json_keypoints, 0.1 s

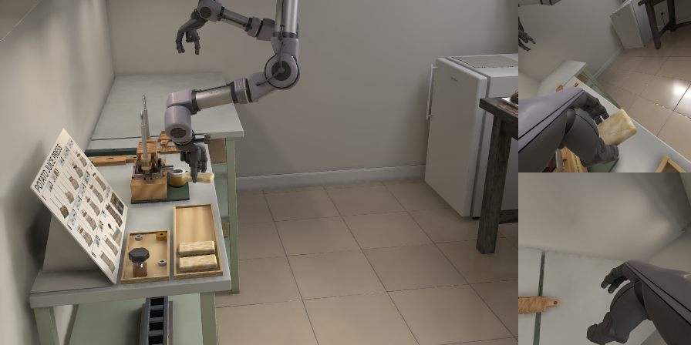R 459 -407 329, -1 0 -100, 87 -50 -1, 66, tips 15 6 124, 24 87 126, 5 87 126, -11 40 66, -27 37 59. L 308 296 81, 0 0 -100, 11 99 0, 43, tips 15 -18 124, 23 -75 125, 5 -75 125, -12 -43 55, -28 -40 51. Base. Camera -30 1940 757, 8 -92 -37, -100 -8 -2
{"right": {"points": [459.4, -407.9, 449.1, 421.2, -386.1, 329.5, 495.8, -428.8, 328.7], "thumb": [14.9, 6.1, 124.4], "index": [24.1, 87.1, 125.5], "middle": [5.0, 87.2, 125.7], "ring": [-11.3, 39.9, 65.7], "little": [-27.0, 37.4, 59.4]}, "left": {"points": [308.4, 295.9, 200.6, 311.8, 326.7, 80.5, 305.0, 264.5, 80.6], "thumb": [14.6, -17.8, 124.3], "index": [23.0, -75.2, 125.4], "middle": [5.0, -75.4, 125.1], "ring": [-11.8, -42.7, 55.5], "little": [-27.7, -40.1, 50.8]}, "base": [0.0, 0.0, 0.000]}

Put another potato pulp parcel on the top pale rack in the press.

{"right": {"points": [459.3, -406.4, 448.5, 420.8, -384.8, 328.9, 495.7, -427.8, 328.2], "thumb": [14.9, 5.5, 124.4], "index": [24.1, 87.2, 125.5], "middle": [5.0, 87.4, 125.7], "ring": [-11.5, 40.0, 65.0], "little": [-27.2, 37.3, 59.4]}, "left": {"points": [307.9, 297.4, 201.1, 310.6, 320.8, 81.1, 305.4, 273.5, 81.2], "thumb": [16.8, -39.1, 120.2], "index": [22.1, -63.2, 123.4], "middle": [5.0, -64.3, 122.2], "ring": [-11.7, -42.7, 55.4], "little": [-27.3, -39.4, 51.5]}, "base": [-30.7, -37.6, -0.090]}
